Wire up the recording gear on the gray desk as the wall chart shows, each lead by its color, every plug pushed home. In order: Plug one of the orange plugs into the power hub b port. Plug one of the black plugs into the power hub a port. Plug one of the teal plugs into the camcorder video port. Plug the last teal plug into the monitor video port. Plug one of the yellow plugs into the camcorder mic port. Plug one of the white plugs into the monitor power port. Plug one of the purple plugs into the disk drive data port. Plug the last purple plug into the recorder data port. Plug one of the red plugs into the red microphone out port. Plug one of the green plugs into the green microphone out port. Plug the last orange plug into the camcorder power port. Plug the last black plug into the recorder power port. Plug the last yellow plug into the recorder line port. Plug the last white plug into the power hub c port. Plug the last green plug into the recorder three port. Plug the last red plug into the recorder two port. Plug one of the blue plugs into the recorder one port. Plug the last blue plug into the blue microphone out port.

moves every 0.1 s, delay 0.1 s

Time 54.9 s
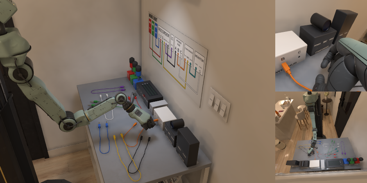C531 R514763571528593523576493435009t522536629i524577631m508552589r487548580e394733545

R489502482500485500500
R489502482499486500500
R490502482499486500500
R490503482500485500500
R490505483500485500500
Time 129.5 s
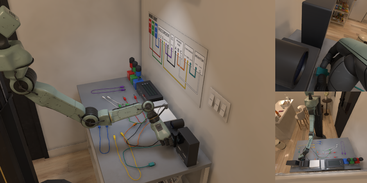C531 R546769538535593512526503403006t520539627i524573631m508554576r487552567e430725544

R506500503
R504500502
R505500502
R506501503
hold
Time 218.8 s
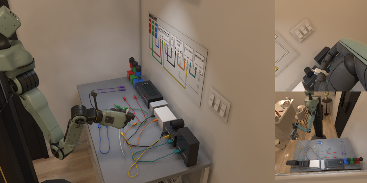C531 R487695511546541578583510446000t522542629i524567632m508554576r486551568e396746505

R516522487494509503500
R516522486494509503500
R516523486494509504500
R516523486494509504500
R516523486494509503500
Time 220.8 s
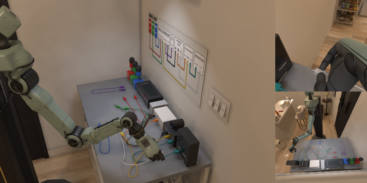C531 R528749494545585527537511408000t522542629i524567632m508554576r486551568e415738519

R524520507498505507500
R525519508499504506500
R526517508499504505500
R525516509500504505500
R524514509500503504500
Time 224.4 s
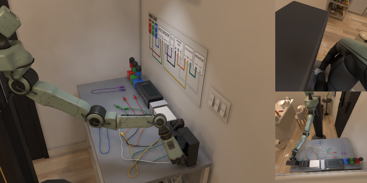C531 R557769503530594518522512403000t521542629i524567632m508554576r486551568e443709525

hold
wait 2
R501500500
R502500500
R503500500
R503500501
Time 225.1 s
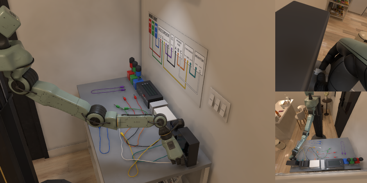C531 R557769503530594518522512403000t521542629i524567632m508554576r486551568e443708525

R504500501
R505500501
hold
R505500501
R506500501
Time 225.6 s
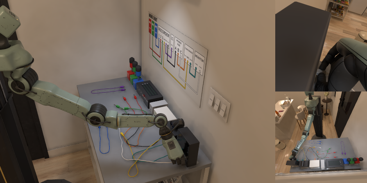C531 R558769503530594518522512403000t520542629i524567632m508554576r486551568e444707525

hold
R506500502
R507500502
R506500502
R505500501
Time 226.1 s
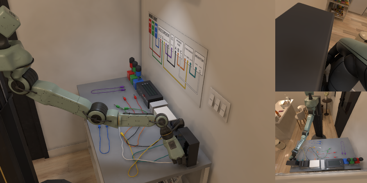C531 R559769503530594518522512403000t520542629i524567632m508554576r486551568e445704526

R506500501
R507500502
Rt507518490
Rt506518491
R501501500
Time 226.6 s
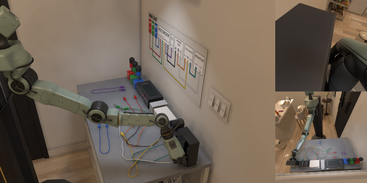C531 R559769503530594518522512403000t518542628i524566632m508554576r486551568e446703526

hold
hold
R502501500
hold
hold
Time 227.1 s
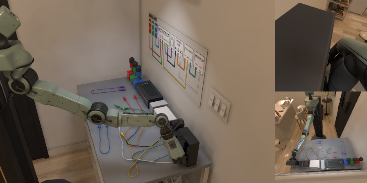C531 R559769503530594518522512403000t519542628i524566632m508554576r486551568e446704526

R501500500
R500500500
hold
R499500500
R498500499
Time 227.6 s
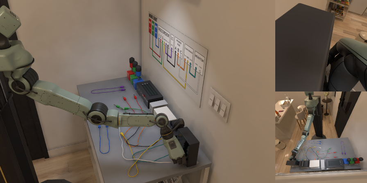C531 R559769503530594518522512403000t519542628i524566632m508554576r486551568e445705526

R498501499
hold
R498500499
hold
hold
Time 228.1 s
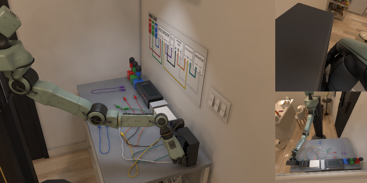C531 R559769503530594518522512403000t520542629i524566632m508554576r486551568e445706526

hold
R500499500
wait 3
Rt502511495i502489494
Rt500502499i500498499
Rt500499500i500501500
hold
R499500500t501499500i500501500
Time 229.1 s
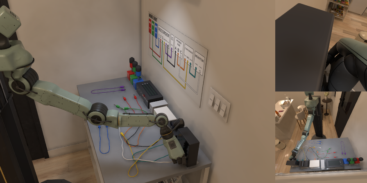C531 R559769503530594518522512403001t519541629i524567632m508554576r486551568e445705526

hold
Rt500496499i499504499
Rt501492501i499510498m500499505r500498505
Rt501493500m500500507r500499506
Rt502498500i500504499m500500507r500499506
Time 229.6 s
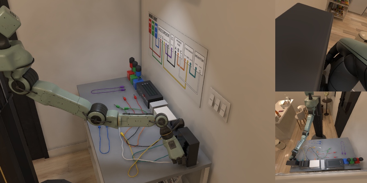C531 R558769503530594518522512403005t520538628i524571632m508554576r486551568e445706526

Rt501502500m500500507r500499507
Rt501503500m500499506
Ri500499500m500499505r500499504
hold
Rt500501500r500500501
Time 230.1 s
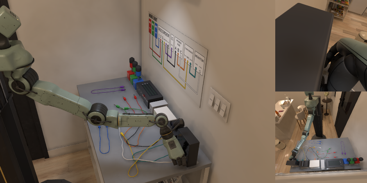C531 R559769503530594518522512403010t522536629i524577630m508552588r486549578e445706526

R499498499
R497495498
R493490497
R489481496
R486478499500498500500
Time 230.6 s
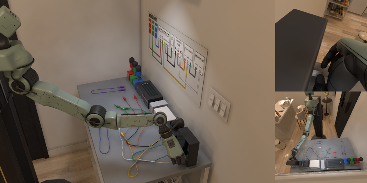C531 R556765502530594518522512403009t522537629i524576630m508552589r486549579e443709525

R482481506499496500500
R478486513499494500500
R474489520498491499500
R471491524497489499500
R470492526498489499500
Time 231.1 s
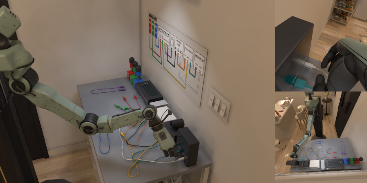C531 R544756509530594519533508406009t522537629i524576630m508552589r486549579e432723527

R471493527498490499500
R476497531498490500500
R482500534498490500500
R487504538499491500500
R490506540499492500500
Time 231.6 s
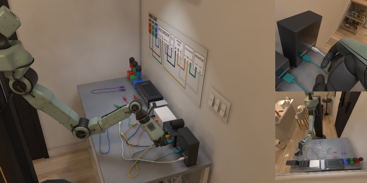C531 R531754526528594520550503414009t522537629i524576630m508552589r486549579e419736533

R492506540499492500500
R493506540500492499500
R492507539500491499500
R492506538499491499500
R493505536499493499500
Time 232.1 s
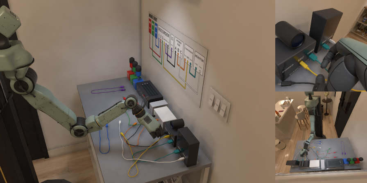C531 R526757548526594522563501423009t522537629i524576630m508552589r486549579e412740540

R494505532500494500500
R496504523500495500500
R498502513500497500500
R499501506
R499500502
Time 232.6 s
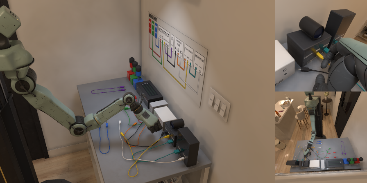C531 R524759561525594523570500428009t522537629i524576630m508552589r486549579e410741545

hold
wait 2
Rt512506502i499507504m500499505r500500501
Rt539523500i497534512m498511535r500497516
Rt554544488i501575499m496560560r497525554
Rt545560471i508577486m497613537r493586558
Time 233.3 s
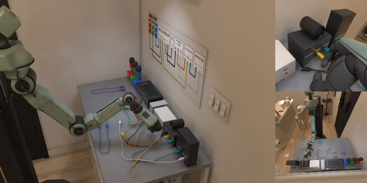C531 R524759562525594524570500428007t538543632i522588637m508552601r487547584e409741545

Rt514564460i512555475m500611499r492621519
Rt491548467i510523483m502567476r494598481
Rt485524482i505508493m501522485
Rt492503500i499497504m500498502r499511490
Rt496485512i491461529m499456521r501479515
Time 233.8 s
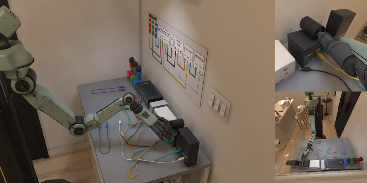C531 R524759562525594524570500428032t576621589i533669618m506676630r478668623e409741545

Rt490468517i488422535m500399506r505417523
Rt476453512i493404522m502390463r508384484
Rt463446497i499427503m503428442r508408443
Rt470460493m502476457r504460446
Rt483480494
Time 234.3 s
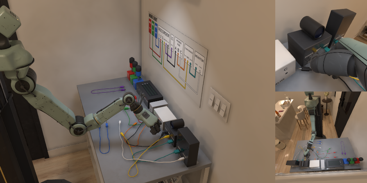C531 R524759562524594524570500428000t547576604i522571652m507556607r485554609e409741545

Rt494496497i501494498m500499495r500499492
R501500500t497498498i500495499r500501495
R502500500499500499500i500496499r500501496
R503501500498499499500t498498499i500499500
R504502500497499499500
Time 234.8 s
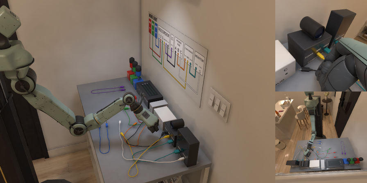C531 R524759562525594523570499428000t528554596i523557649m508552590r486549580e410741545

R505502500496500499500i500501500
R504503500496500499500
R504503500496500499500
R504503500496500498500i500499500
R504503500496500498500i500500501
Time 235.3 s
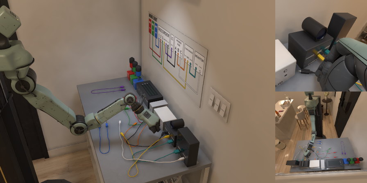C531 R527761561526595517570493429000t527553596i523557649m508552590r486549580e410740547

R504503500497500499500
R505502500497499499500
R505503500496499499500
R505503500496500498500
R504502500496500498500
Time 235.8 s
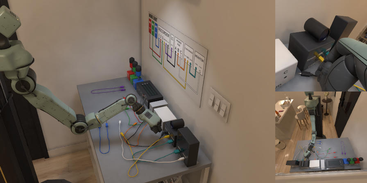C531 R529762561528595510571486431000t527553596i523557649m508552590r486549580e411740548

R504502500497500499500
R505502500497500499500
R505503500496500499500
R504503500496500498500
R504503500496499498500
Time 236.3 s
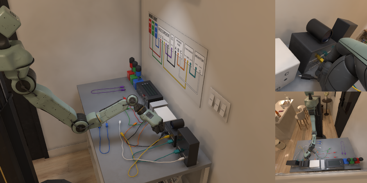C531 R532764561530595504571481432000t527553596i523557649m508552590r486549580e412739549

R504503500496499499500
R505502500497500499500
R505503499497500499500
R504503499496500499500
R503503500496500498500
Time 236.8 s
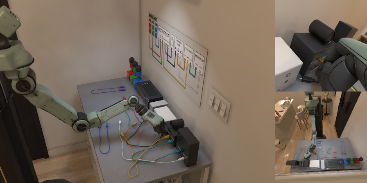C531 R535765560533594497571474434000t527553596i523557649m508552590r486549580e412738550

R504502500497500498500
R503503500497500499500
hold
hold
hold
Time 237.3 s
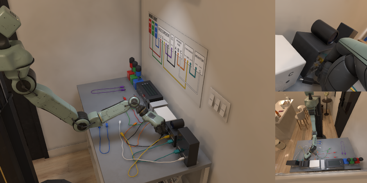C531 R537767560535593492570468436000t527553596i523557649m508552590r486549580e413738551

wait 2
R501502499
R501504499
R500504499
R500504499
R500505499
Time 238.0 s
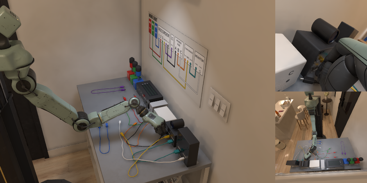C531 R537768560535593492570468436000t527553596i523557649m508552590r486549580e413738551

R501506499
R501506499
R499504500
R497503501
R496502501
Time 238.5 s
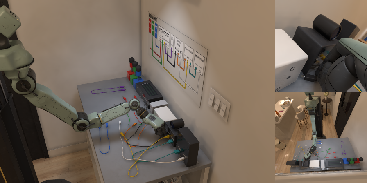C531 R537771559535593492570468436000t527553596i523557649m508552590r486549580e412738551

R495501501
R495501501
R494500502
R494500502
R495500502
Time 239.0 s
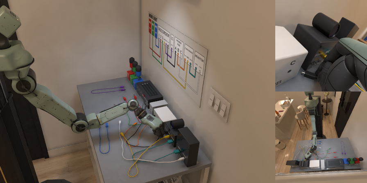C531 R534772560535593492570468436000t527553596i523557649m508552590r486549580e410740551

R495500502
R495500502
R495500502
R496500502
R496500503
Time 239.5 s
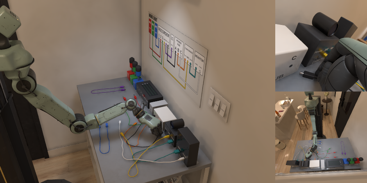C531 R531772561535593492570468436000t527553596i523557649m508552590r486549580e408741551

R495500503
R495500503
R495500503
R495500503
R495500503
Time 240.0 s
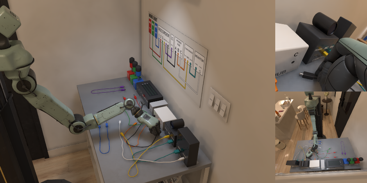C531 R529772563535593492570468436000t527553596i523557649m508552590r486549580e406742551

R495500502
R495500502
R495500502
R495500503
R495500503
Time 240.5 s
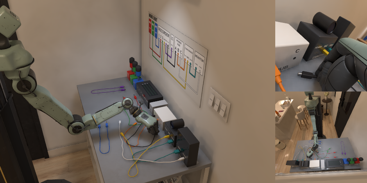C531 R526772564535593492570468436000t527553596i523557649m508552590r486549580e404743551

R495500502
R496500502
R497500502
hold
hold
